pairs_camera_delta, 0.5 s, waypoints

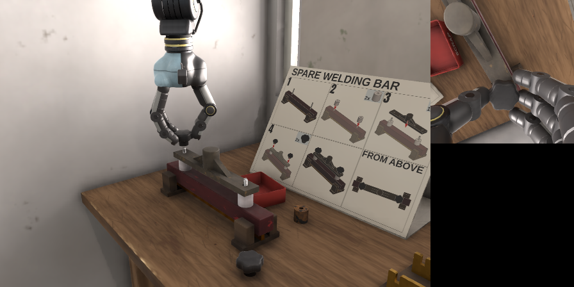R -71 -30 898, 3 94 34, -100 5 -6, 35, tips 0 -28 176, 30 22 177, 0 30 179, -30 22 177. Camera 426, -3 -94 -33

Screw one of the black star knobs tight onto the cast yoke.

position x=-2 y=+9 z=+4 grip=-15 thumb thumb_x=+0 thumb_y=+1 thumb_z=+0 index index_x=+0 index_y=+2 index_z=+0 middle middle_x=+0 middle_y=-6 middle_z=-1 ring ring_x=+0 ring_y=+2 ring_z=+0
